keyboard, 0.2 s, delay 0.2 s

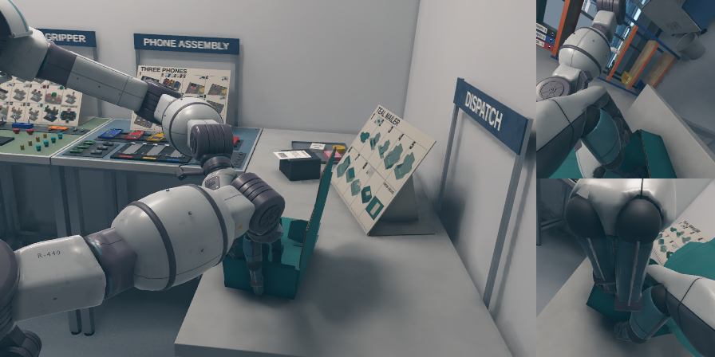R 13 568 900, 5 100 -1, 27 0 96, 46, tips 22 26 153, 30 92 155, 6 91 154. L -48 505 897, 44 88 -18, 12 14 98, 0, tips 30 -54 100, 27 -53 151, 8 -54 93. Base. Camera 1447, 1 36 93, 100 -4 0

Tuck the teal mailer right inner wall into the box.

R> r1 s1 q1 x6 thumb 0 5 0 index 0 -5 0 L> r9 index 0 -3 0
